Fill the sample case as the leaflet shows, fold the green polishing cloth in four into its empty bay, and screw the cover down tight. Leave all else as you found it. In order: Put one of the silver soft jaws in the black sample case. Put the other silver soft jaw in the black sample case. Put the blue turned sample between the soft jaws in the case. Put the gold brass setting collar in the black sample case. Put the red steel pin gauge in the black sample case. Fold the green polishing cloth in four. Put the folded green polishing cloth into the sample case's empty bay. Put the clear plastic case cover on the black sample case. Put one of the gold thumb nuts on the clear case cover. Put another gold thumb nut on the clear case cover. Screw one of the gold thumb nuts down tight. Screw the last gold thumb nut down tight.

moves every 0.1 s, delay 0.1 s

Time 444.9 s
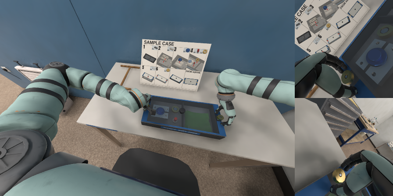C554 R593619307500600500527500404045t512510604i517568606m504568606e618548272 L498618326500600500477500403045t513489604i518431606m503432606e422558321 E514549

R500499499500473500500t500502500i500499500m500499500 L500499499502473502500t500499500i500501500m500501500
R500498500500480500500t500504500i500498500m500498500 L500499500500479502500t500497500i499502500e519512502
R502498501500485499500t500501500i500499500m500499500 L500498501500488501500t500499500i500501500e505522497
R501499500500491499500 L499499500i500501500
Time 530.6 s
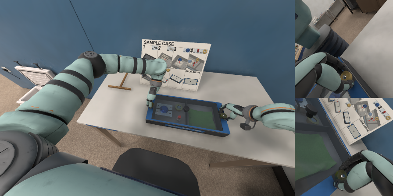C554 R600620311500600498482502598022t512522604i518555605m503558606e634535234 L504618332500600499528501596022t514475604i517441605m503439605e451551326 E514549

R500498499500509500500 L499499500500509500500t499482493i500513496
R500498499500509500500m501491497 L499498499500508500500m501508498
L499498499500505500500t497483494
hold
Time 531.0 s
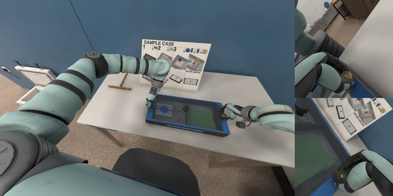C554 R600620311499600498495502600022t511522604i519555605m503558606e635536234 L504618332500600500540500592021t515474604i518442605m503439605e453551326 E514549

R500498499
R500498499500501500500t506520494
hold
hold
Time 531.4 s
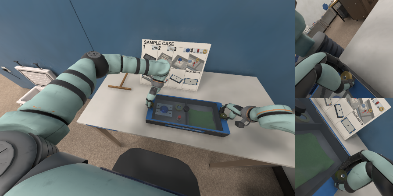C554 R600620311499600498497502600022t510522604i519555605m504558606e635536234 L504618332500600500541500591021t515474604i518443605m504439605e454551326 E514549

R500498499501503500500 L500498499500503500500e506497500
R500498500501506500500 L500498498500506500500
R500498500500507500500t507520493 L501498498500507500500t496483494i499511497
R500498499500507499500 L501498499500508500500
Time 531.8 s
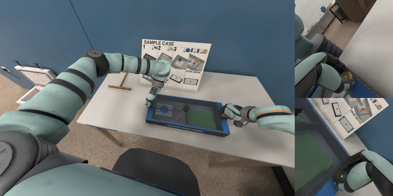C554 R600620311499600498502502600021t514523604i518554605m504558606e635536234 L504618332499600500546500589020t516475604i518443605m504440605e455550326 E514549

R501498499500507499500t502518494 L501498499500508500500
R501498499500507500500 L502498498501507500500
Lt494483493
Rt500517494i499491497m500490496
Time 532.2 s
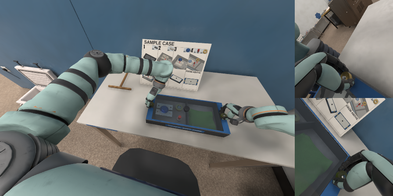C554 R600620311499600498512502599018t517525604i518553605m504558606e635537235 L504618332499600500555500584020t516474604i518443605m504440605e457550326 E514549

Rt496514495i499491497
hold
Rt496510497i499494498m500493497 Lt496487496i500508498m500506498
Rt499503499i500498499m500497499 Lt499496499i500503500m500502500
Rt500499500i500501500m500501500 Lt500501500i500499500m500499500
Rt500499500i500501500m500501500 Lt500501500i499499500m500499500
Rt500498500i500501500m500502500 Lt499502500i499498500m500498500
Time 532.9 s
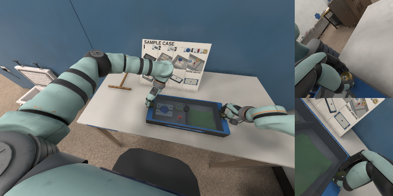C554 R600620311499600498512502599018t519526604i518553605m503559605e635537235 L504618331499600500555500583022t515475604i518442605m503439606e457549325 E514549

Rt499498500i500501500m500502500 Lt499502500i499498500m500497500
Rt498494500i500506500m500505500 Lt499507500i500495500m500494500
Rt495485501i499514500m500510500 Lt498514500i500489500m500491500
Rt493483501i499516500m500508500 Lt498512500m500494500
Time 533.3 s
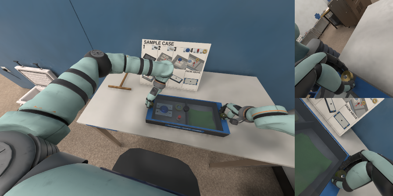C554 R600620311499600498512502599024t519523604i519557605m503562606e634537236 L504618331499600500555500583029t515479604i518438605m503435606e457550326 E514549

Rt495489501i499510500 Li500495500m500498500
Rt497497500i500502500
Li500501500
hold
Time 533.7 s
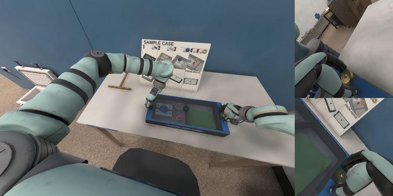C554 R600620311499600498512502599049t513508605i518571605m503570606e634537236 L504618332499600500555500583048t513490604i518430605m503430606e456550326 E514549

hold
R499498499500491500500t500502500m500499500 L499498499500499500500
R499498499500481500500t500501500i500499500 Li500501500m500501500
R499499499500473500500 L499498499500498500500
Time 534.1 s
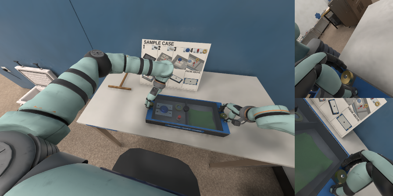C554 R600620311499600498502502600047t513510605i518570605m503569606e634537235 L504618331499600500555500584048t513491604i518430605m503430606e456550326 E514549

R499499498499467500500e496485507 L499499499500497500500
R499498499500469500500
R500498501501473500500e498495507 L498499499500498499500
R500499501500474500500 L498499498500497499500t500499500
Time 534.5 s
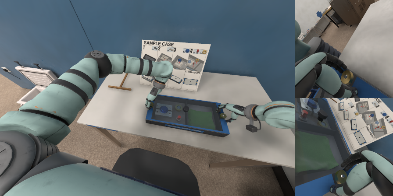C553 R600621312500600497458502591046t513510605i518569605m503569606e633532236 L504619332499600500552500585047t513491604i518431605m503431606e456550326 E514549

R499498500500470500500 L499498499500497500500
R498498499500465501500 L499498500500497500500m500501500
R498498499500463501500 L499499499500497500500i500501500
R497498499500463501500 L499499499500497500500t500499500
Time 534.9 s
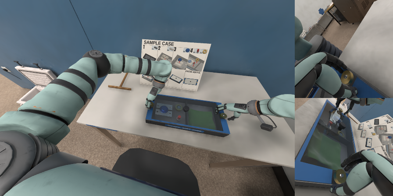C554 R599621312501600498421502561046t513510605i518569605m503569606e634537238 L504618331500600500548500588046t513490604i518431605m503431606e455550326 E514549

R497498499500463501500 L498499499500497500500
R498498499500463500500 L498499499500497500500
R498498499500464500500 L498499499500497500500
R499499499499464500500e489509531 L498499498500497500500i500501500
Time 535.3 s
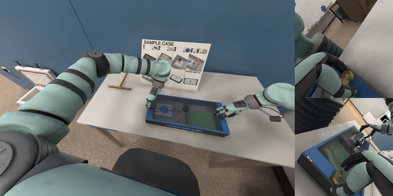C554 R598620312501600499400501508046t513510605i518569605m503569606e632544245 L504618331499600500544500590045t513489604i518432605m503432606e454550326 E514549

R499499499499463499500 L499499498500497499500
R499498500500463499500 L499499499500497499500
R499498499500464499500 L499499499500498500500
R498498499500464499500 L499499499500498500500t500499500m500501500
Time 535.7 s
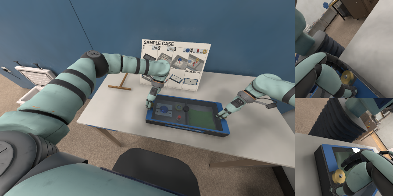C554 R598620311500600499411500453046t513510605i518569605m503569606e628548257 L504619331500600500540500592044t513489604i518433605m503432606e453550326 E514549

R498499499500463499500e485501524 L499499499500498500500
R499498499500463499500 L499499499500498500500
R499498499500464498500 L498498499500498500500
R499499499500464498500 L498498499500498500500
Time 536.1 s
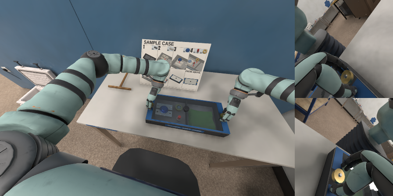C554 R598620310500600500450500413046t513510605i518569605m503569606e622549266 L504619331500600500537500593043t513489604i518433605m503433606e453550326 E514549

R499499499500463499500 L499498498500498500500
R499498500500464499500
R499498500500470499500 L499499499500499500500
R499499499500477499500t500502500i500498500m500498500 L499499500500498499500i500501500m500501500
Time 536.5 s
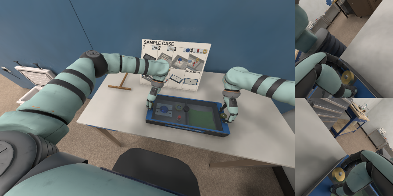C554 R598620310500600500503500400046t513510605i518569605m503569606e619549271 L504618331500600500535500594043t513489604i518433605m503433606e453550326 E514549

R499499499500487499500t500505500i500496500 L499499499
R499499500t500502500i500498500 L499499499500499500500
hold
R500499499t500499500 L499499499
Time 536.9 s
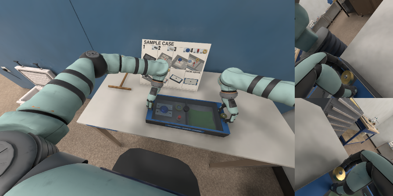C554 R598620310501600500519500402041t513513605i518566605m503567606e618550272 L504619331500600500533500595043t513489604i518433605m503434606e452550326 E514549

hold
hold
R501499498t500502500i500498500m500497500 L499498498t500497501i500503500m500502500
R502499498t500507499i500496499m500497499 Lt500495500m500502499
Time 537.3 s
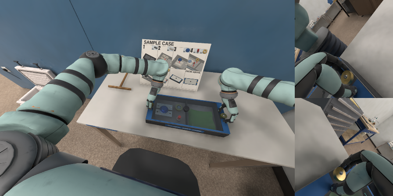C554 R598621310501600500519500402042t513512605i518566605m503567606e618550272 L504619331500600500533500595042t513489604i518433605m503434606e452550326 E514549

R502499498t501519496i499488498m500494498 L499498498t501484497i500511498m500506498
Rt503531490i499480495m500489497 Lt500497500i500504500m500505500
R499498499t503532488i499479494m500487497 Lt500498500i500503500
Rt503531487i500481494m500489497 Lt500497500i500502500m500500501
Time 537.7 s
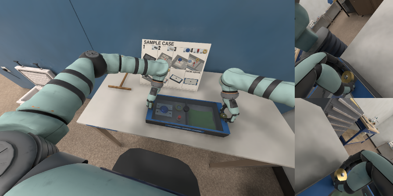C554 R599621310501600500519500402023t513522603i517558604m503558603e618550271 L504619330500600500533500595028t513481604i518440605m503439605e452550326 E514549

Rt503529488m500492498 Lt501481495i500513497m500505498
Rt503525491i499484496m501494499 Lt503470489i499520494m500509497
Rt502519494i498489497m501497500 Lt502475491i499517495m500507498
Lt503475490i499517494
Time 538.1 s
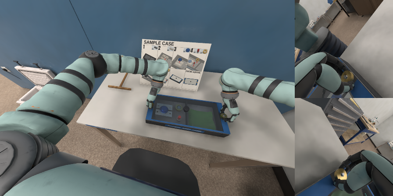C554 R599621310501600500519500402022t513522604i518557605m503557604e618550271 L504619330500600500533500595022t513477604i518442605m503443604e452550326 E514549

R499499498500502500500t502522493i499487496m500495499 L500498498500501500500t504471487i499520492m501506497
R499499498500504500500m500495498 L500499497500503500500t504470487i499521492m501507497
R498498498500506500500 L499499497500506500500t504469486i499523491m501510497
R498498498500508500500 L499499497500509500500t503470487i500522492m500509498
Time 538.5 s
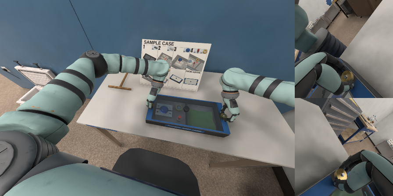C554 R599621310501600500515500401022t512522604i518557605m503557604e618550271 L504619330500600500536500593022t513477604i517443605m503443604e452550326 E514549

R498498498500509500500 L500499497500509500500
R498498498500509500500t505522492 L499499498500509500500t502472489i500520493m501507498
R498498498500508500500 L499499498500508500500t500475490i498517494m501505498
R498498498500507500500 L499499498500507500500t499477492i498516496m501504499
